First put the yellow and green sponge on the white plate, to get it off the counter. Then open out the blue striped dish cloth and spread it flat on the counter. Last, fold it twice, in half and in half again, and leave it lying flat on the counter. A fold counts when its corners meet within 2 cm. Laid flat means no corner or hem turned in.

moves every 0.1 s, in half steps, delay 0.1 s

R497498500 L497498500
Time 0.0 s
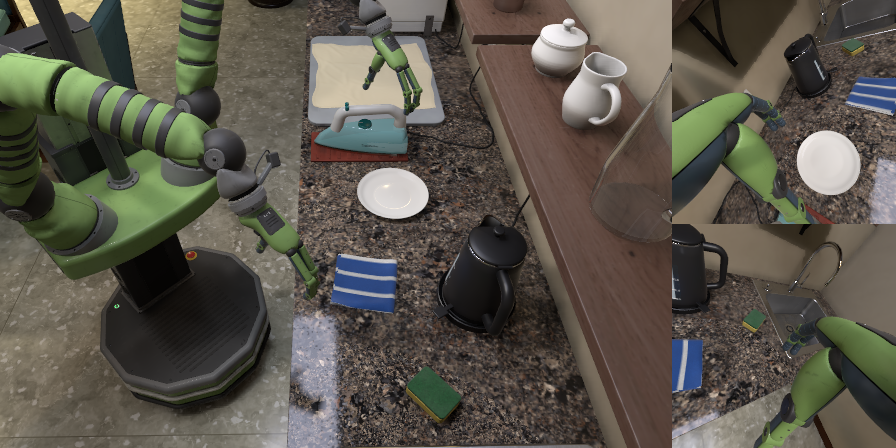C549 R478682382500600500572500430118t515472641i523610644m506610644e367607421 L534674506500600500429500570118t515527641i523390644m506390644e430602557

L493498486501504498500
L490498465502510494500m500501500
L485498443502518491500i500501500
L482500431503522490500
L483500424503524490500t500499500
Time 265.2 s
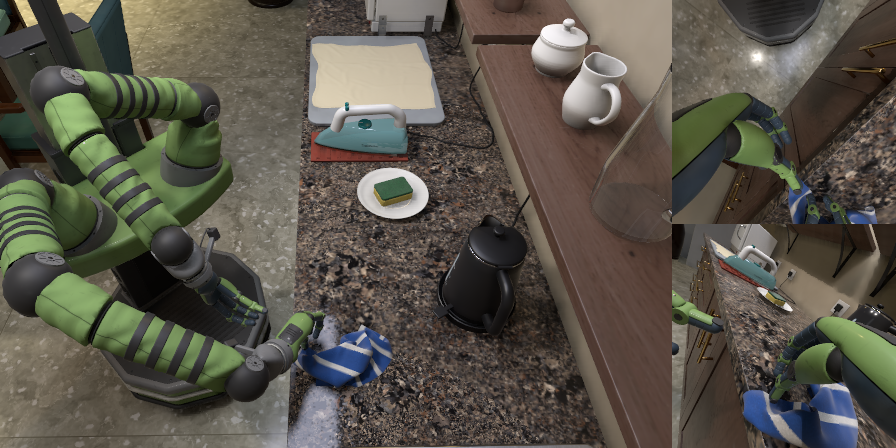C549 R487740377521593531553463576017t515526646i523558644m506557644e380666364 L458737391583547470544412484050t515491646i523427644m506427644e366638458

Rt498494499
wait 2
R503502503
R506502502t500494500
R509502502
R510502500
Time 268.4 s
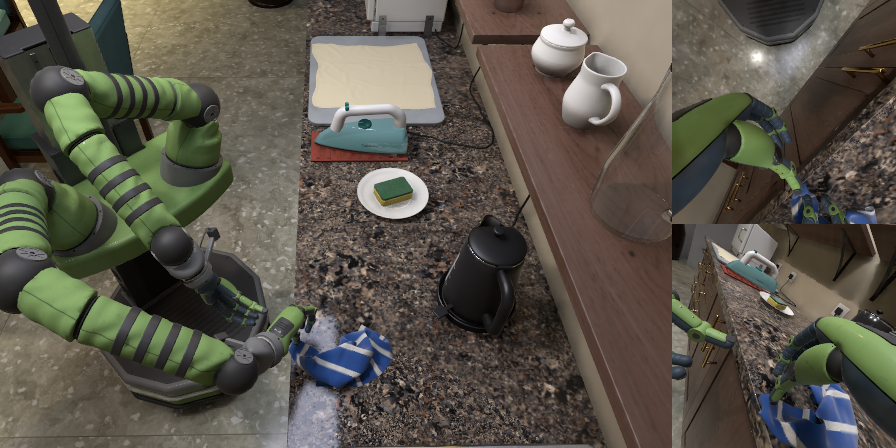C549 R483737378522593531553463576018t515524646i523558644m506557644e375662363 L458737391583547470544412484050t515491646i523427644m506427644e366638458

R493520505
R496516505
hold
R500496503
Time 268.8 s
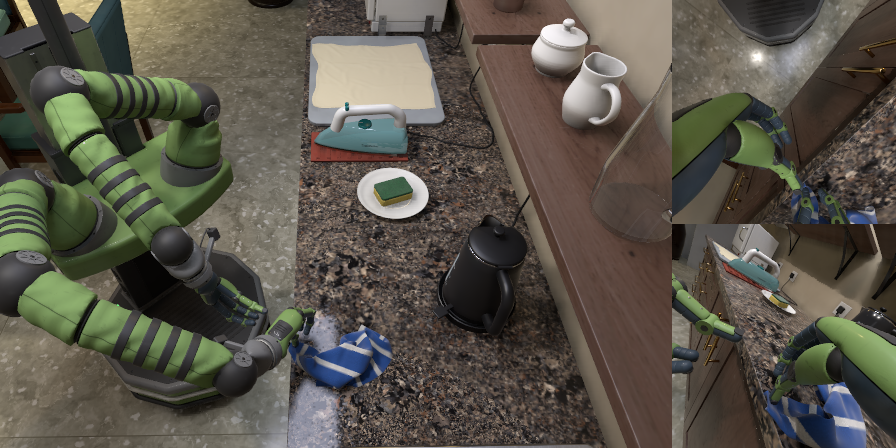C549 R482740379522593531553462576018t515525646i523558644m506557644e375663362 L458737391583547470544412484050t515491646i523427644m506427644e366638458

R502488501
R504480501
R507478501
R510482500
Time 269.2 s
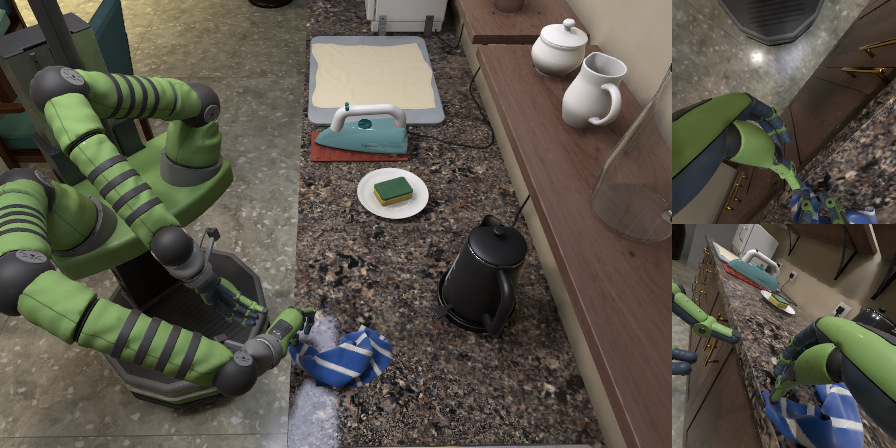C549 R483739378522593531553463576018t515525646i523558644m506557644e375662363 L458737391583547470544412484050t515491646i523427644m506427644e366638458

R515488497
R522492495
R530496491
R533496491
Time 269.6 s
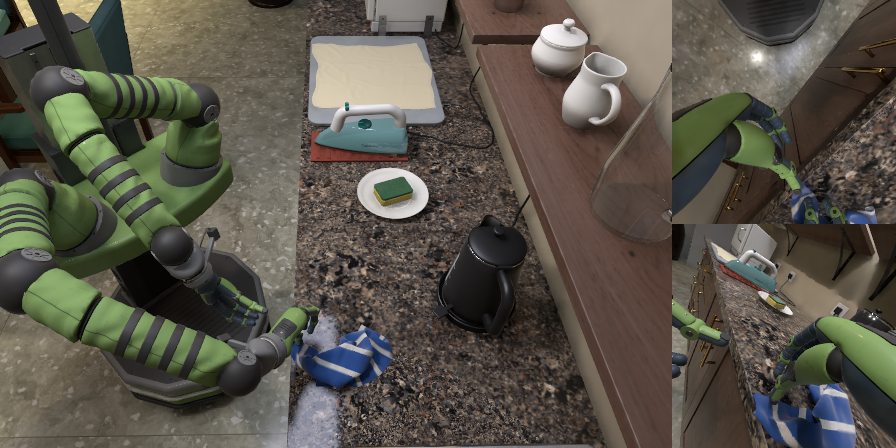C549 R485737378522593531553462576018t515525646i523558644m506557644e377663363 L458737391583547470544412484050t515491646i523427644m506427644e366638458

R535496490
R529498490
R524500493
R517506496
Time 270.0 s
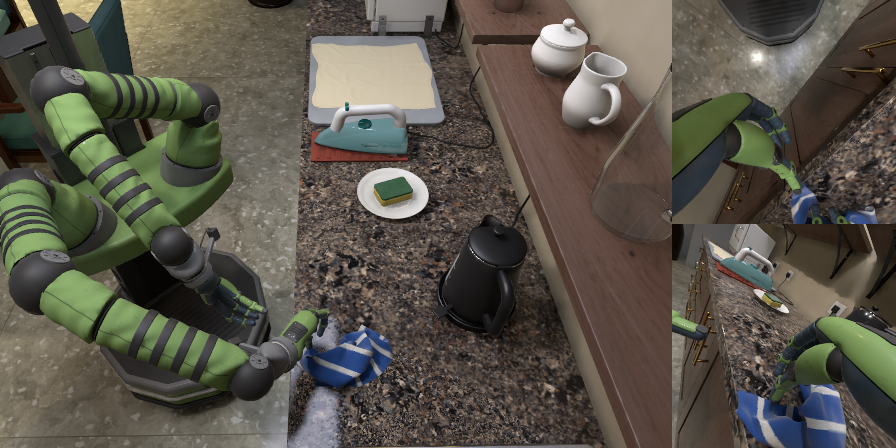C549 R490736376521593531553462576018t515525646i523558644m506557644e382666365 L458737391583547470544412484050t515491646i523427644m506427644e366638458

R510514498
R506518499
R503522503
R503516503
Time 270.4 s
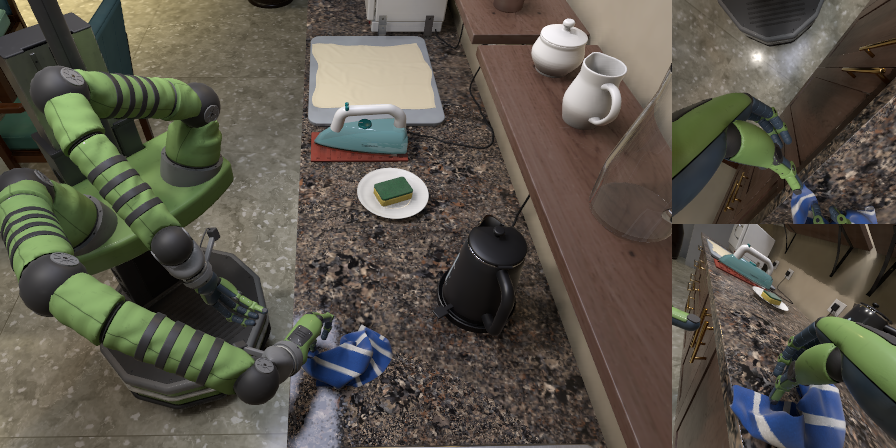C549 R492739375521593531553462576018t515525646i523558644m506557644e384669366 L458737391583547470544412484050t515491646i523427644m506427644e366638458

R500508503
R496502502
R493502502
R487502503
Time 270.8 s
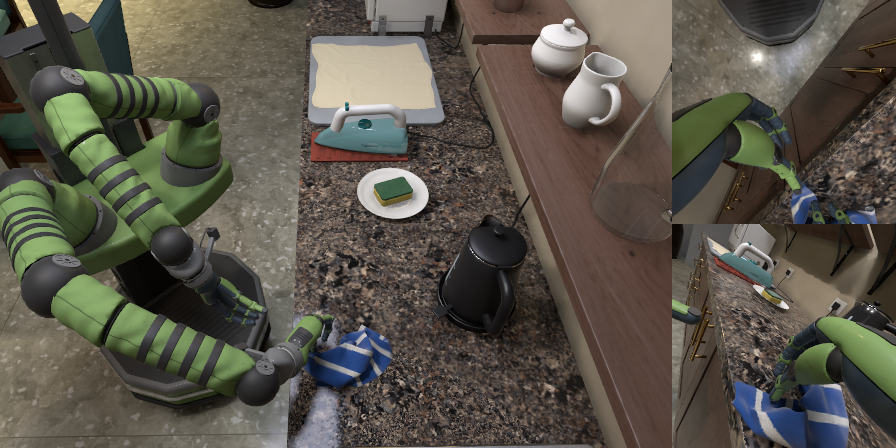C549 R492740375522593531553463576017t515526646i523558644m506557644e385670366 L458737391583547470544412484050t515491646i523427644m506427644e366638458

R485502503
R480502502t501498500
R482502500t501497500
R482502500
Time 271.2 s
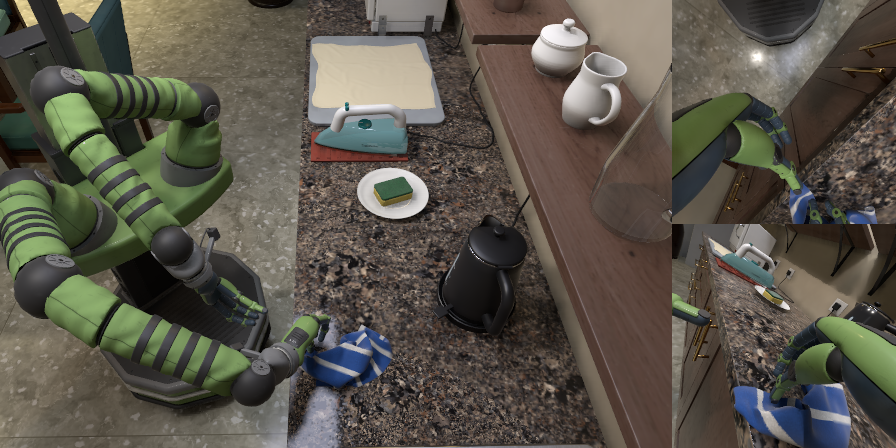C549 R490740375522593530553463576017t514526646i523558644m506557644e383669365 L458737391583547470544412484050t515491646i523427644m506427644e366638458

R482502500
R482502500t501496500
R483502502
R485502503t501496500
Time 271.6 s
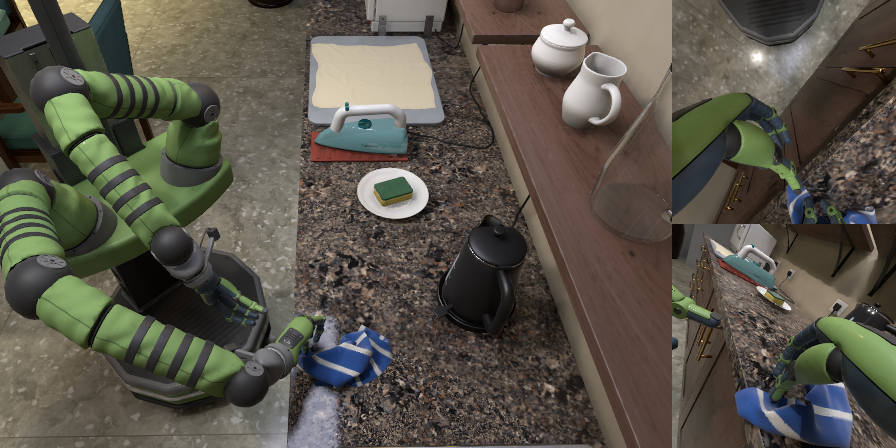C549 R487740374522593530553462576017t515526646i523558644m506557644e380668364 L458737391583547470544412484050t515491646i523427644m506427644e366638458

R486502501t501496500
Re499494502
R493502502t501496500
hold
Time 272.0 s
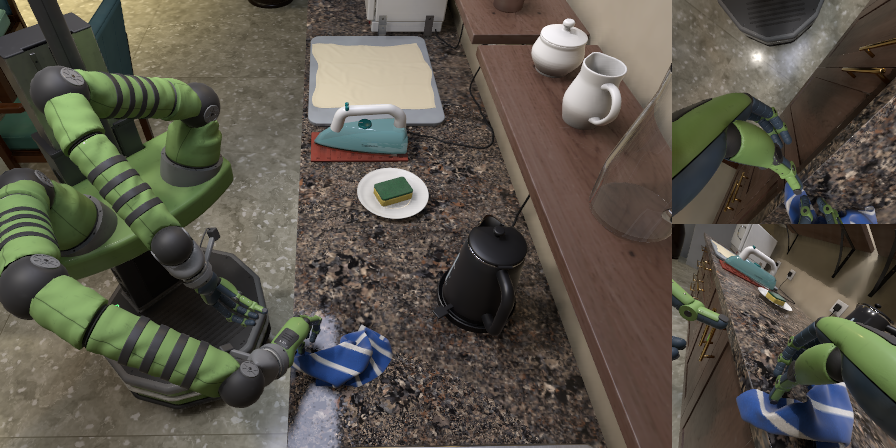C549 R485740374522593531553462576018t515525647i523558644m506557644e379667363 L458737391583547470544412484050t515491646i523427644m506427644e366638458

hold
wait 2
Rt500496500
Le517486501
Le530474504
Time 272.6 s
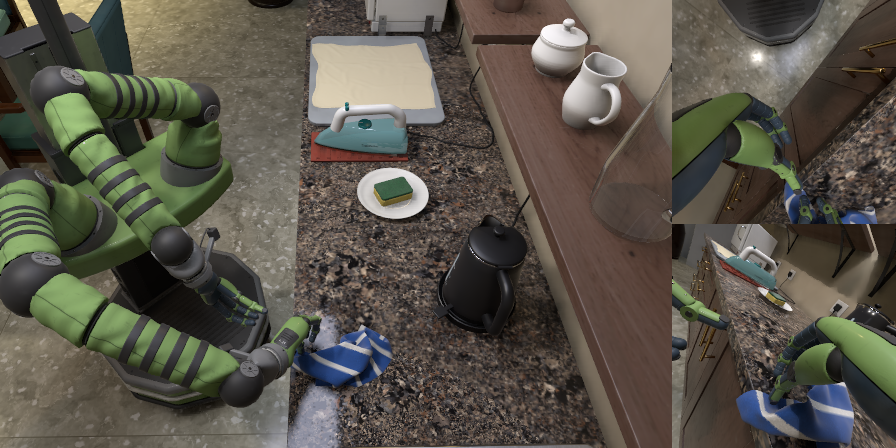C549 R485740374522593531553462576018t515524647i523558644m506557644e379666364 L458737391583547470544412484050t515491646i523427644m506427644e366638458

Le540466505
Le543466504
L502500501498500499500e539472503
R503504503 L503502500498500496500e524486499
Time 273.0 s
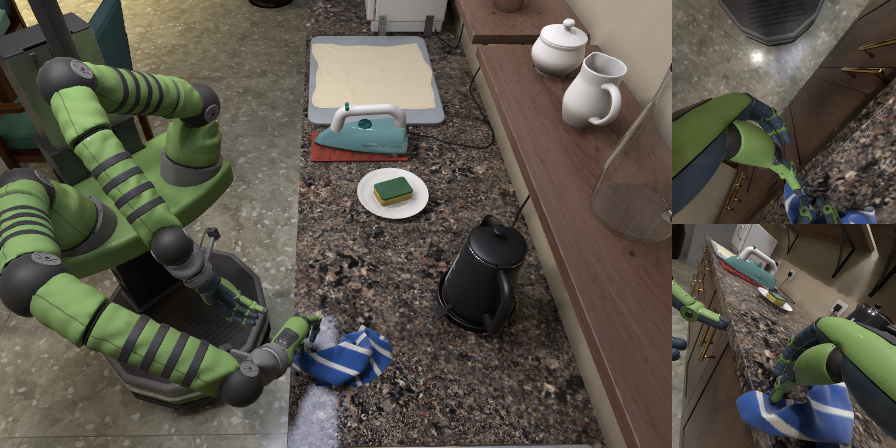C549 R485740374522593531553462576019t515524647i523558644m506557644e379666364 L458737391583547471544412484050t515491646i523427644m506427644e371634459

R507504501t500497500 L504508498497498495500e509502495
R513504500 L504510495496498492500e495518488
R516504500 L506512492496496492500
R519504502 L508512491496496489500
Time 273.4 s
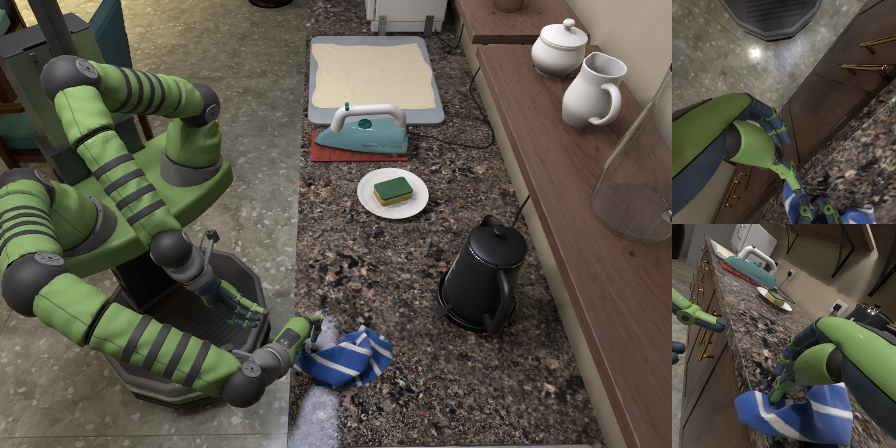C549 R487740374522593531553463576019t516523647i523558644m506557644e380666364 L459738390585544470541410485050t515491646i523427644m506427644e374633459

R517504504t499499499 L509512492496496489500
R517504504 L510514490495496488500
R512502505 L510514490495496488500
R507494504 L512514489496496486500
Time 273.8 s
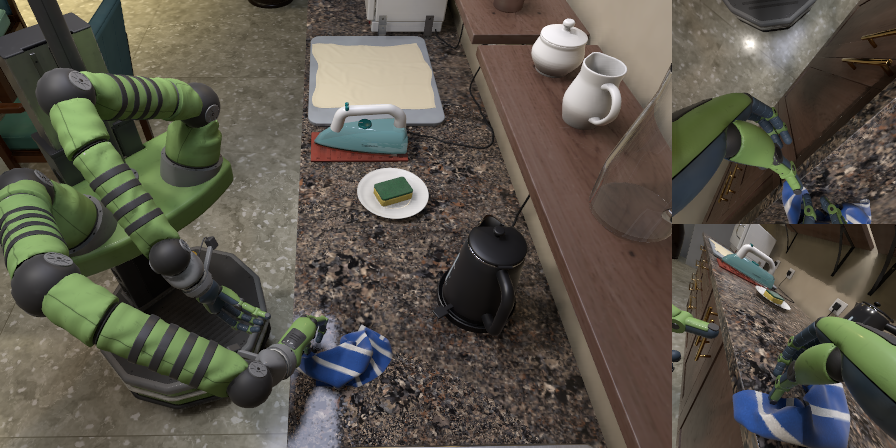C549 R489740374522593531553463576018t516525646i523558644m506557644e382668365 L461740388588538472536407488050t515491646i523427644m506427644e370638456

R502488504t499497500 L513512487496496486500
R497482503 L514512486496496486500
R493478505t499498500 L514512483496496486500
R488482505t500501500 L514512483496496486500
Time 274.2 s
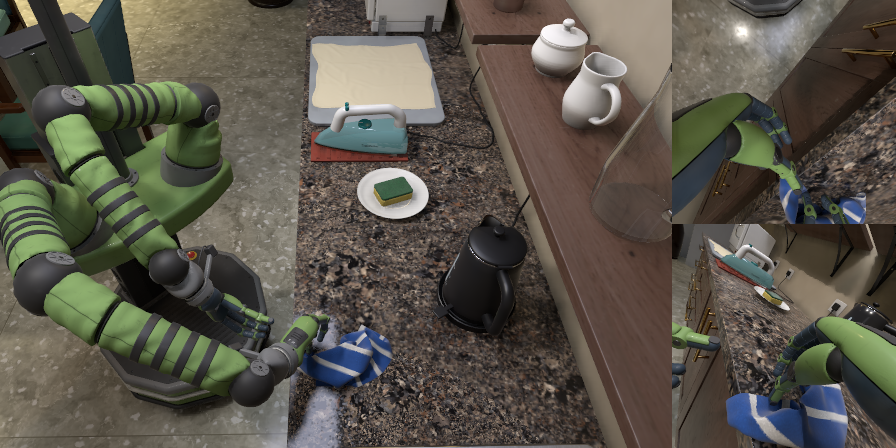C549 R490739374522593531553463576020t515523647i523558644m506557644e383668366 L463742386591531473529405491050t515491646i523427644m506427644e366646453

R484486507 L516512484496496486500
R477492509 L516510484496496486500
R473494511 L518510484496496486500
R470496511 L518508484496496486500
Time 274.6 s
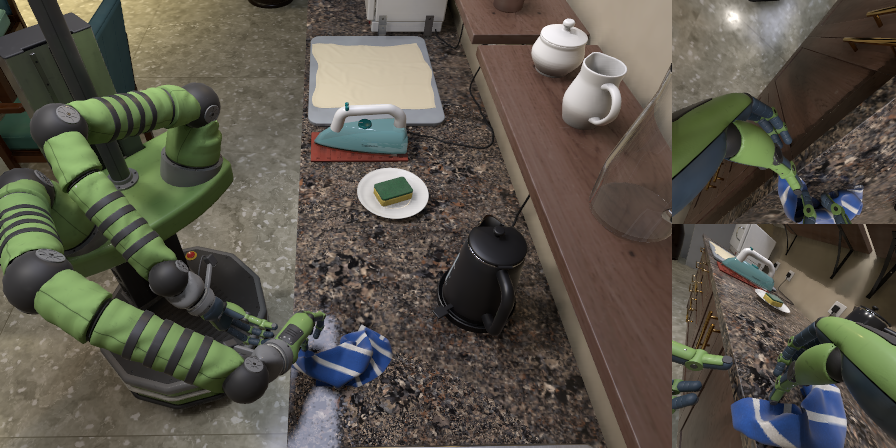C549 R487737375522593531553463576019t515524646i523558644m506557644e380665365 L466743383594523475522403493050t515491646i523427644m506427644e362654450

R473498511 L520508482496496486500
R477498509 L521506484497494487500
R484502507 L520506482496494489500
R489510507 L518504484496494489500
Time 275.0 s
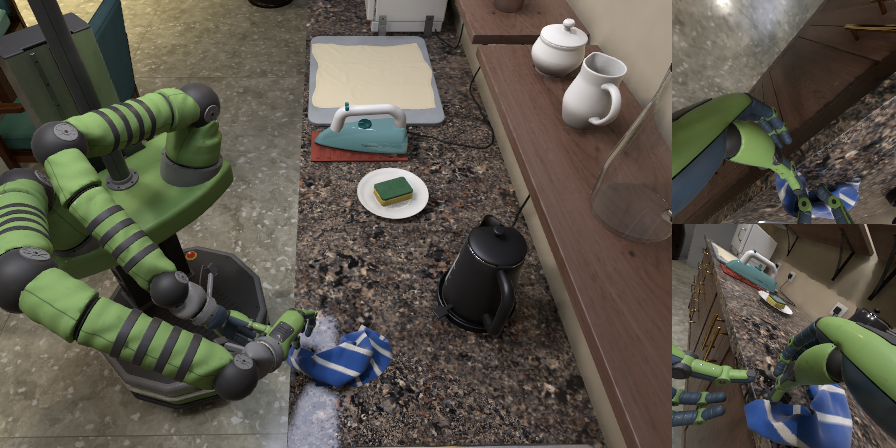C549 R483737376522593531553463576019t515524646i523558644m506557644e376662363 L469744380596516477515401496050t515491646i523427644m506427644e360663447

R493516505 L516504484496496489500
R495520503 L516502487498498490500
R497520503 L515502489499498492500
hold
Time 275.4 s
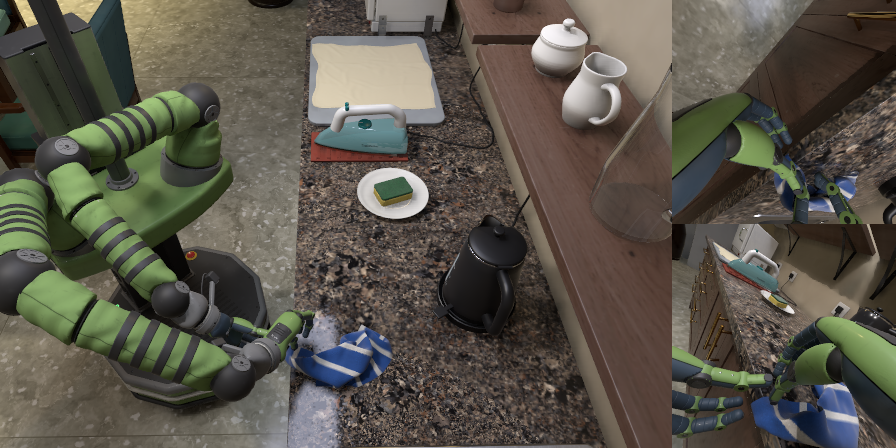C549 R482739376522593531553462576019t515524646i523558644m506557644e375662363 L472745377597510479510401498050t515491646i523427644m506427644e359671445

hold
L502498501498500499500
hold
hold
R503502503
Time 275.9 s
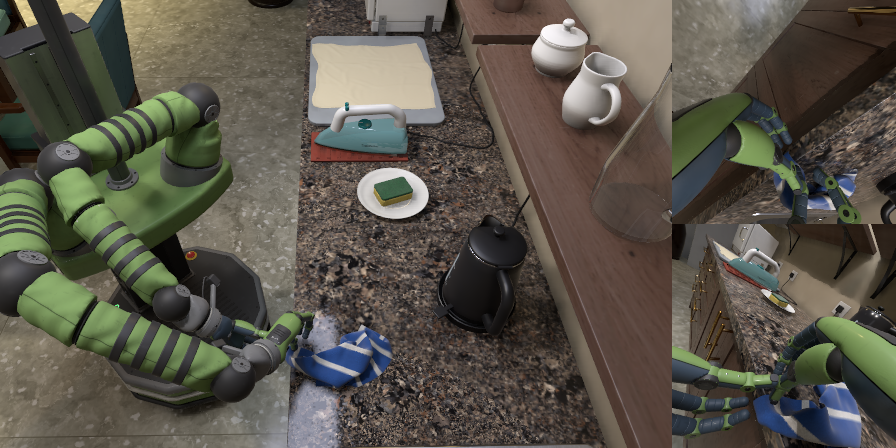C549 R482740376522593530553463576018t515525646i523558644m506557644e375663363 L473745377598508480508400498050t515491646i523427644m506427644e359674444

R507502504
R512502505t500499500
R516502506
R516502506
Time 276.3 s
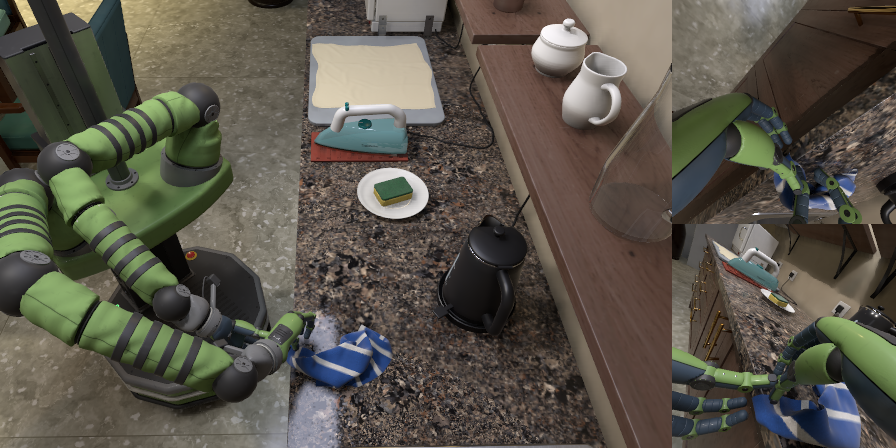C549 R483740376522593531553463576018t515525646i523558644m506557644e376663363 L473745377598508480508400498050t515491646i523427644m506427644e359674444

R518502507e514520501
R517502504
R519502505
R516502506
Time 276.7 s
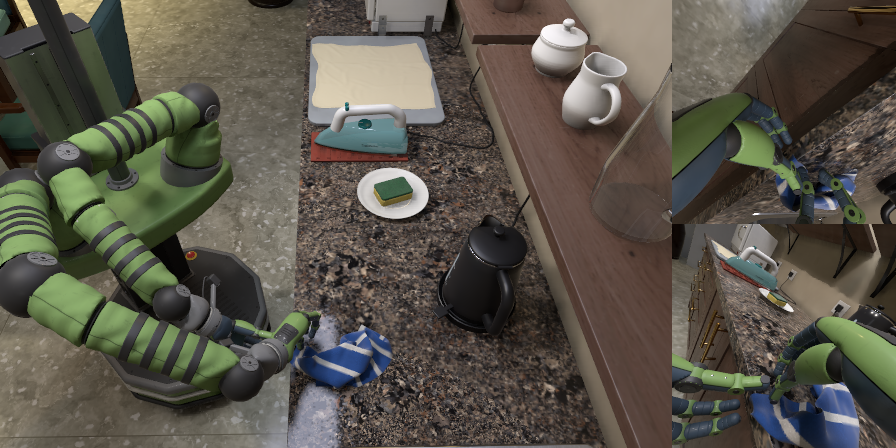C549 R485740377522593531553463576018t515525646i523558644m506557644e378665363 L473745377598508480508400498050t515491646i523427644m506427644e359674444

R515502504e511520499
R509496505t499498500
R505490504
R500484503
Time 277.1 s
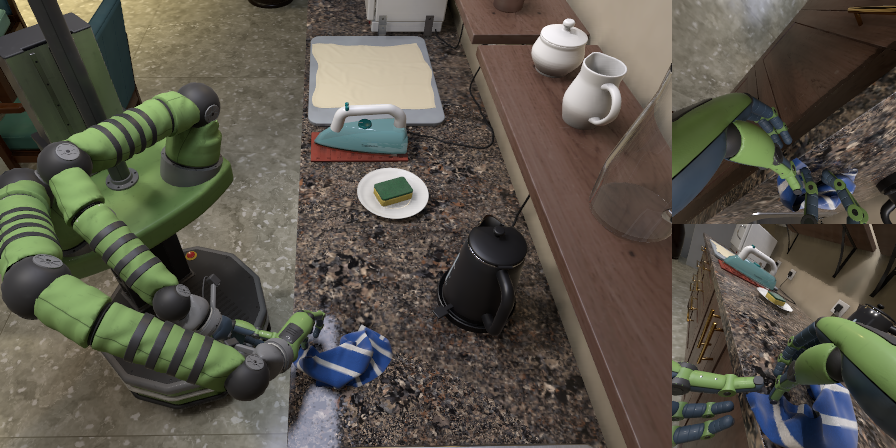C549 R487740377521593531553463576018t515524647i523558644m506557644e380667364 L473745377598508480508400498050t515491646i523427644m506427644e359674444

R497480503
R492482504t500501500
R486488504
R477492502
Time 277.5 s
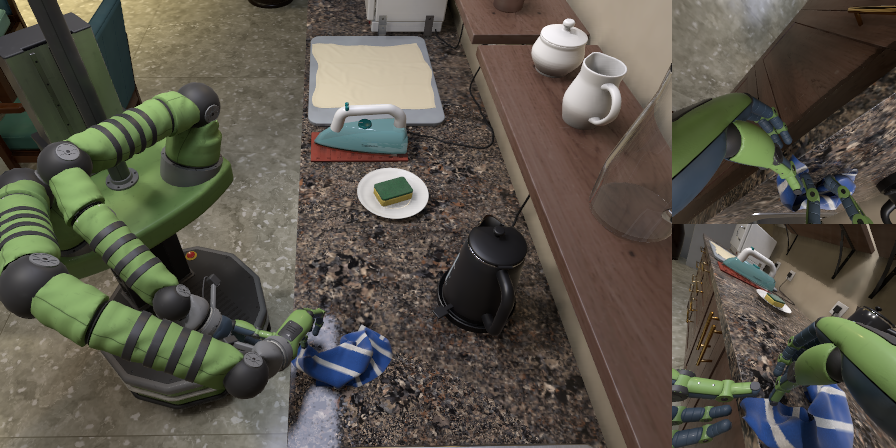C549 R487738377522593531553463576019t514524647i523558644m506557644e379666364 L473745377598508480508400498050t515491646i523427644m506427644e359674444

R472496503
R473498501
R477500502
R486504501
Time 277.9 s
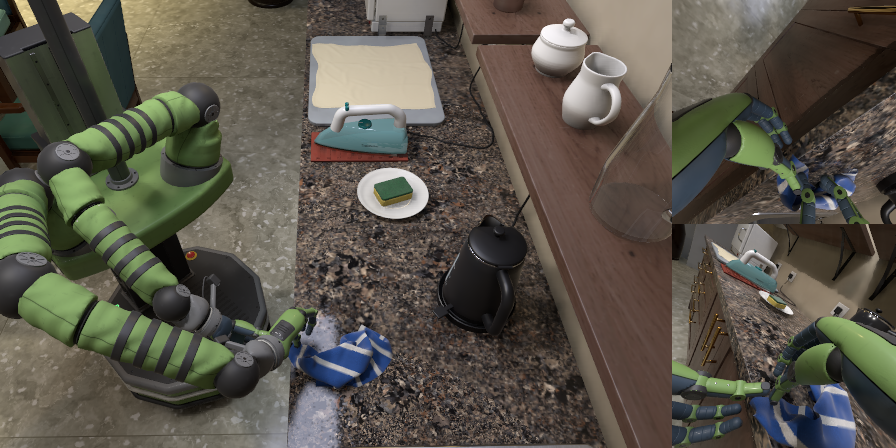C549 R483737377522593531553463576019t515524646i523558644m506557644e375664362 L473745377598508480508400498050t515491646i523427644m506427644e359674444

R492510504
R495516503
R497518503
R497514503
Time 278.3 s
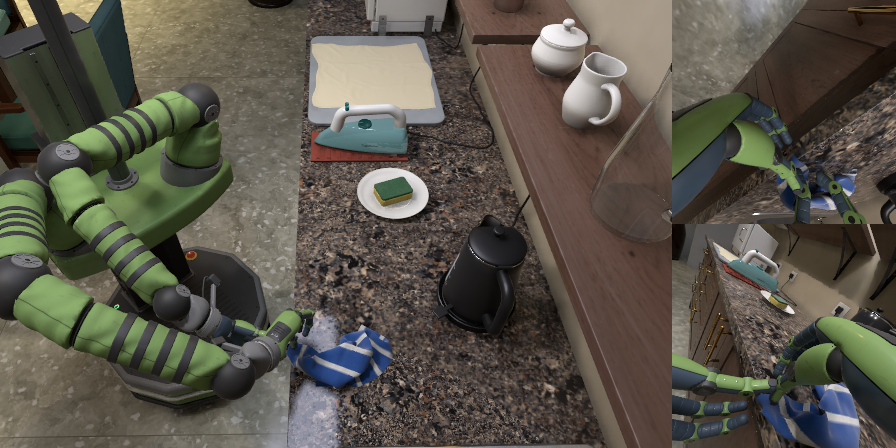C549 R482739377522593531553462576019t515524646i523558644m506557644e374664361 L473745377598508480508400498050t515491646i523427644m506427644e359674444

hold
hold
Rt501500500 Lt500501500
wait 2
Rt501499500 L502498504490502500500t501502500
L502498507480502499500
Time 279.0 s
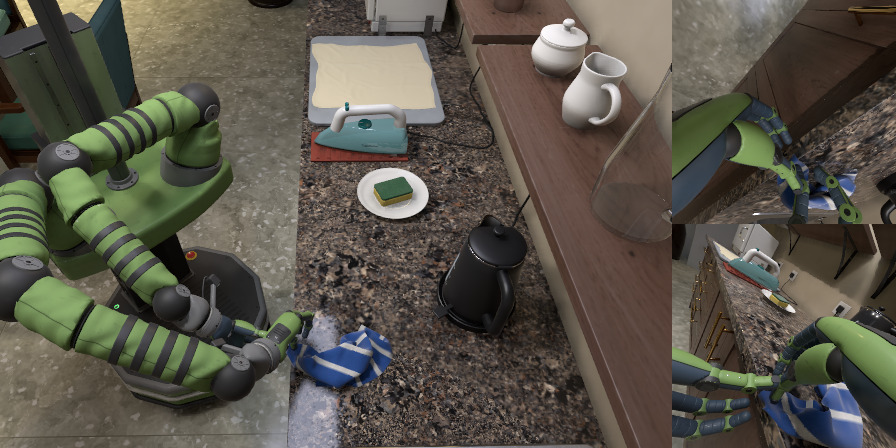C549 R481740377522593531553463576017t515525646i523558644m506557644e374664361 L473745377598508480508400498049t515491646i523427644m506427644e359674444

L502498510470504499500
Rt501498500 L501500511466504498500t500501499
L500500513464504499500t500501499
L500502513464504499500t500499500
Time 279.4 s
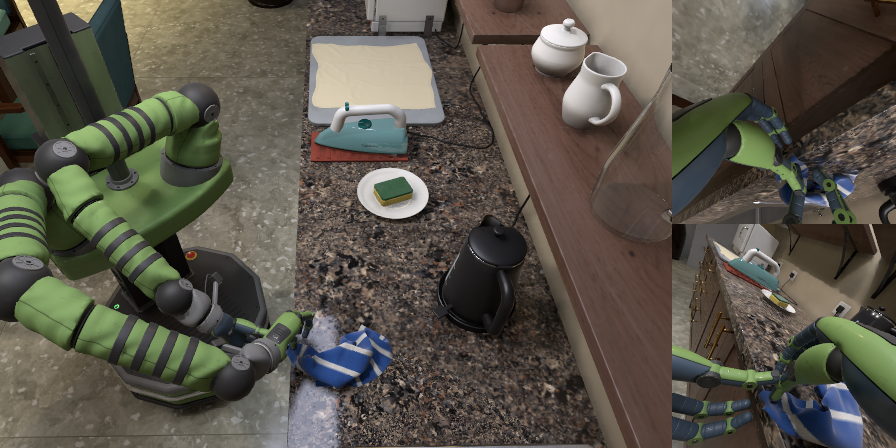C549 R481740377522593530553463576017t515525646i523558644m506557644e374664361 L473745377597505477507401511051t515493646i523427644m506427644e357673446

L500500513464506499500
R497500503t500498500 L501500511466506498500
R496500505 L501500511466504498500
R495500503t500497500 L504500511467504499500e514480499
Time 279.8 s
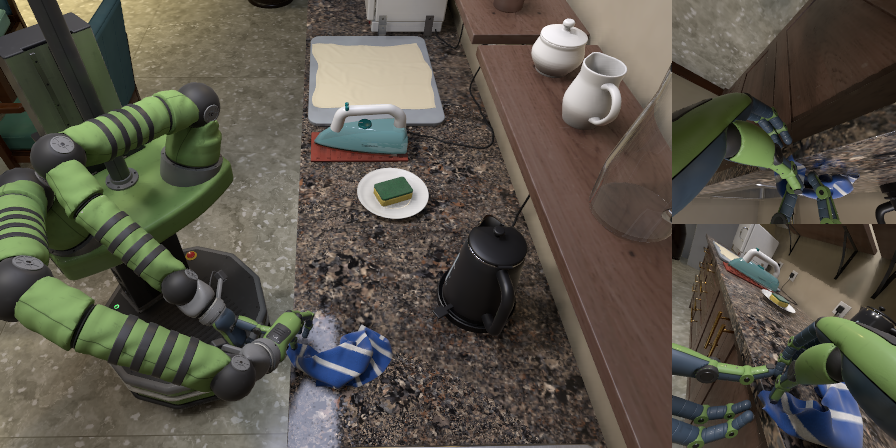C549 R481740377522593531553463576018t515525646i523558644m506557644e374664361 L473745378597499474507405529050t515492646i523427644m506427644e356670447

L508496506476504498500e519476495
L513490503e526474493
L513490500
L509492502
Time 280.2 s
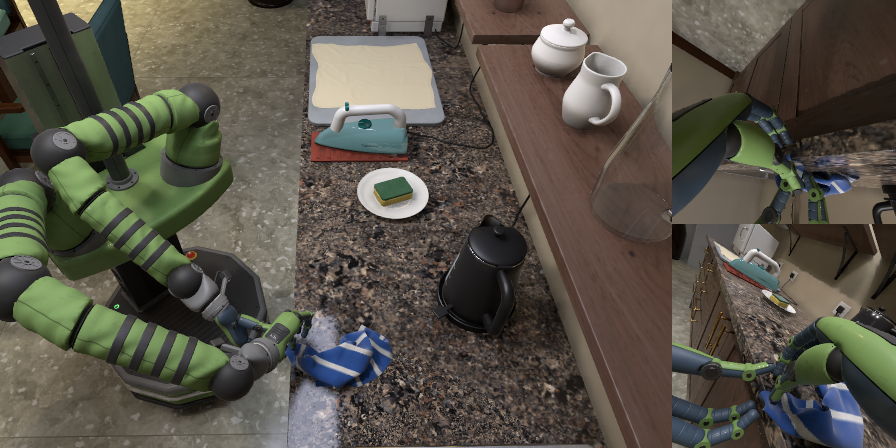C549 R481740377522593531553463576018t515525647i523558644m506557644e373664361 L474744379596495473507410543050t515492646i523427644m506427644e358667447

L503492503
R499502504 L503490503
L503488503
L503486503
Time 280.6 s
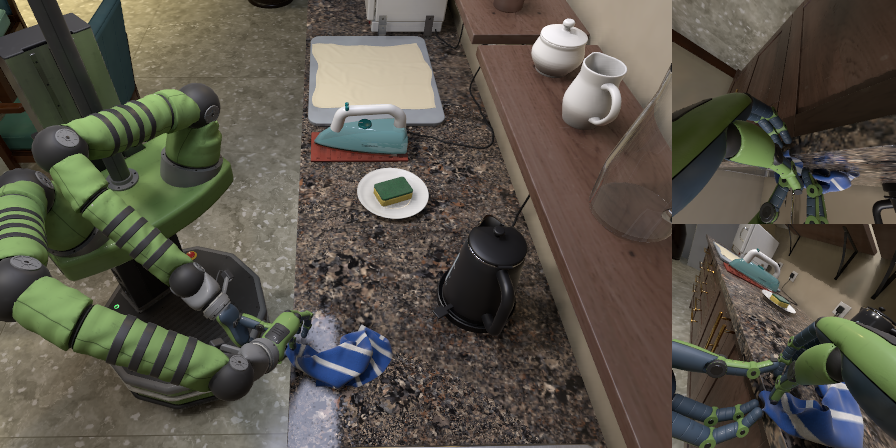C549 R481740377522593531553462576018t515525647i523558644m506557644e373664361 L474743379596495472507410543050t515492646i523426644m506427644e359666447

Rt501498500 L503486503
L502484501
L502484501
L502484501
